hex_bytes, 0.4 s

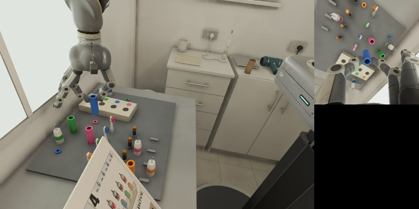R -178 338 494, -5 100 -2, -95 -5 -31, 18, tips 0 -21 176, 30 103 173, 0 21 177, -30 99 175. Base. Camera 523, 6 58 81, 100 -10 0

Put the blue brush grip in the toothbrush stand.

4655CD8C88037BEB71FA08008008008007EA8018008008008007D7817800800800
